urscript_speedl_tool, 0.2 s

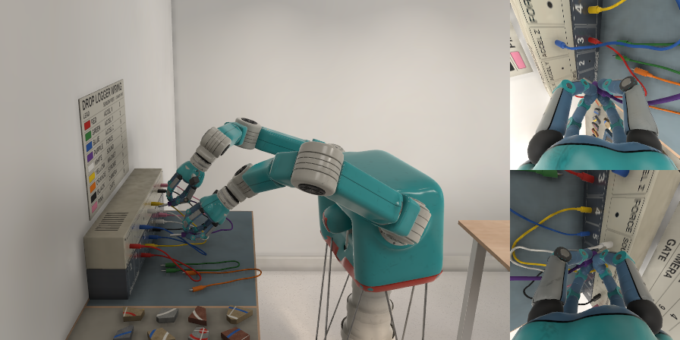R -235 493 1300, -60 79 -9, -66 -43 61, 6, tips 0 -14 121, 5 0 118, 0 5 118, -14 0 122. L -171 522 1147, -76 64 -9, 37 55 75, 6, tips 0 15 121, 6 0 116, 0 -4 115, -14 0 121. Base. Camera 650, 0 29 96, 100 -2 0

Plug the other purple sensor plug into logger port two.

speedl(in_tool([0.100, 0.007, 0.051, -0.56, 0.23, 0.26]), a=5) # right
rq_move(255) # right
set_thumb([0.000, 0.000, 0.000]) # right
set_index([0.000, 0.000, 0.000]) # right
set_middle([0.000, 0.000, 0.000]) # right
set_ring([0.000, 0.000, 0.000]) # right
speedl(in_tool([0.013, -0.098, 0.095, -0.15, 0.12, 0.16]), a=5) # left
rq_move(255) # left
set_thumb([0.000, 0.000, 0.000]) # left
set_index([0.000, 0.000, 0.000]) # left
set_middle([0.000, 0.000, 0.000]) # left
set_ring([0.000, 0.000, 0.000]) # left
set_base([0.005, 0.002, -0.03])
